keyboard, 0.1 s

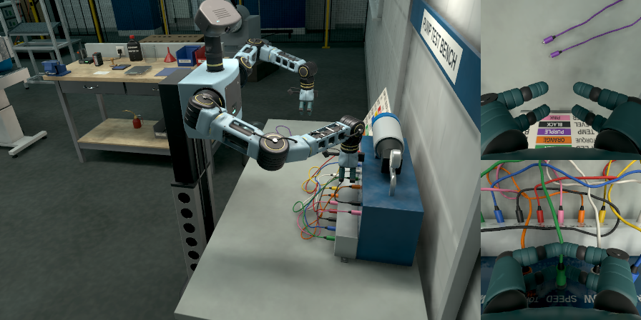R 338 772 1139, 0 100 0, 25 0 97, 0, tips 19 -5 107, 19 6 108, -19 12 108, -19 -12 107. L 273 731 1674, 0 100 0, 27 0 96, 29, tips 19 22 109, 19 -23 109, -19 -23 109, -19 23 109. Base. Camera 917, -3 50 87, 100 6 0

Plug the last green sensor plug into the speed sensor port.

R> d3 r1 s1
